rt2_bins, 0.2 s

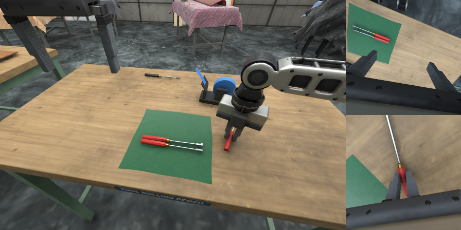R 413 -159 864, 0 0 -100, -45 -89 0, 13. L 363 177 1102, 0 0 -100, 0 100 0, 110. Base. Camera 123 4 1209, 73 3 -68, 5 -100 0

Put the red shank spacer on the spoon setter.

0 127 129 136 128 128 121 255 128 128 128 128 128 128 0 128 128 128
